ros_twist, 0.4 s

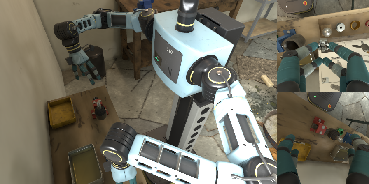R 421 -167 227, -14 30 -95, -43 84 33, 112, tips 19 -66 131, 19 66 131, -19 66 131, -19 -66 131. L 417 303 194, 0 0 -100, 16 99 0, 19, tips 19 18 131, 19 -17 131, -19 -7 127, -19 7 128. Base. Camera 457 494 778, -28 -63 -72, -91 41 0

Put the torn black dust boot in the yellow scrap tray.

right_twist: {linear: {x: -0.015, y: 0.155, z: 0.006}, angular: {x: -0.47, y: -0.30, z: 0.52}}
right_gripper: {position: 0.112}
right_thumb: {thumb_x: 0.000, thumb_y: 0.000, thumb_z: 0.000}
right_index: {index_x: 0.000, index_y: 0.000, index_z: 0.000}
right_middle: {middle_x: 0.000, middle_y: 0.000, middle_z: 0.000}
right_ring: {ring_x: 0.000, ring_y: 0.000, ring_z: 0.000}
left_twist: {linear: {x: -0.001, y: 0.002, z: 0.000}, angular: {x: 0.00, y: 0.00, z: 0.00}}
left_gripper: {position: 0.003}
left_thumb: {thumb_x: 0.000, thumb_y: 0.000, thumb_z: 0.000}
left_index: {index_x: 0.000, index_y: 0.000, index_z: 0.000}
left_middle: {middle_x: 0.000, middle_y: 0.000, middle_z: 0.000}
left_ring: {ring_x: 0.000, ring_y: 0.000, ring_z: 0.000}
cmd_vel: {linear: {x: 0.000, y: 0.000}, angular: {z: 0.000}}
